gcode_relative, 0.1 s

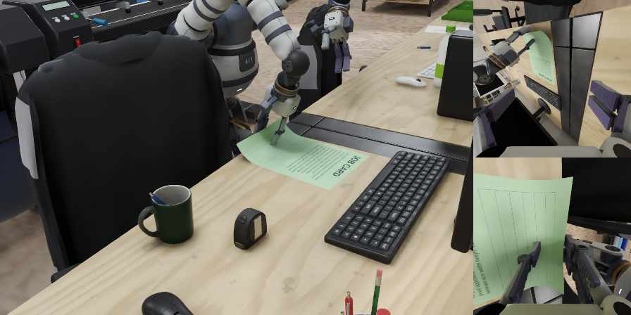R 342 -293 39, -38 2 -93, -92 6 38, 41. L 403 -17 181, 28 -69 -66, 12 71 -69, 120. Camera 982 -1302 594, -53 71 -46, 81 58 -4

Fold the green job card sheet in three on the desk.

T1 G91 G1 X4.1 Y-1.7 Z2.3 A0.2 B2.7 C0.2 S8.6
